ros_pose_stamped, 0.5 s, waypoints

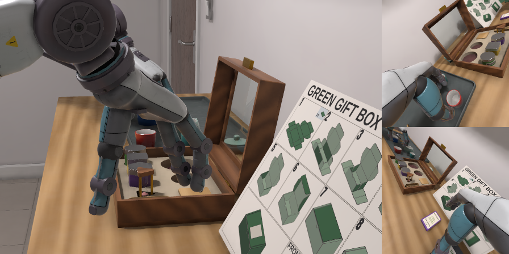R 647 -565 165, 0 0 -100, 85 53 0, 119, tips 21 -14 152, 30 130 154, 6 130 155. L 714 146 91, 1 -1 -100, -86 50 -2, 66, tips 22 -14 153, 30 -101 155, 6 -101 154. Base. Camera 582 -1235 423, 17 95 -26, 98 -17 1
right_pose: {position: {x: 0.6474, y: -0.5647, z: 0.1650}, orientation: {x: -0.485, y: -0.874, z: 0.002, w: 0.001}}
right_gripper: {position: 0.1190}
right_thumb: {thumb_x: 0.0213, thumb_y: -0.0135, thumb_z: 0.1519}
right_index: {index_x: 0.0299, index_y: 0.1296, index_z: 0.1536}
right_middle: {middle_x: 0.0058, middle_y: 0.1303, middle_z: 0.1545}
left_pose: {position: {x: 0.7144, y: 0.1463, z: 0.0909}, orientation: {x: -0.498, y: 0.867, z: -0.008, w: 0.003}}
left_gripper: {position: 0.0663}
left_thumb: {thumb_x: 0.0215, thumb_y: -0.0145, thumb_z: 0.1533}
left_index: {index_x: 0.0301, index_y: -0.1011, index_z: 0.1546}
left_middle: {middle_x: 0.0057, middle_y: -0.1013, middle_z: 0.1544}
base: {forward: 0.0000, left: 0.0000, turn_left: 0.000}

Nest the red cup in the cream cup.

right_pose: {position: {x: 0.6472, y: -0.5646, z: 0.1645}, orientation: {x: -0.485, y: -0.874, z: 0.002, w: 0.001}}
right_thumb: {thumb_x: 0.0213, thumb_y: -0.0134, thumb_z: 0.1520}
right_index: {index_x: 0.0300, index_y: 0.1295, index_z: 0.1536}
right_middle: {middle_x: 0.0057, middle_y: 0.1302, middle_z: 0.1545}
left_pose: {position: {x: 0.7121, y: 0.1344, z: 0.0525}, orientation: {x: -0.498, y: 0.867, z: -0.010, w: 0.002}}
left_gripper: {position: 0.0654}
left_thumb: {thumb_x: 0.0214, thumb_y: -0.0144, thumb_z: 0.1533}
left_index: {index_x: 0.0301, index_y: -0.1009, index_z: 0.1546}
left_middle: {middle_x: 0.0057, middle_y: -0.1015, middle_z: 0.1544}
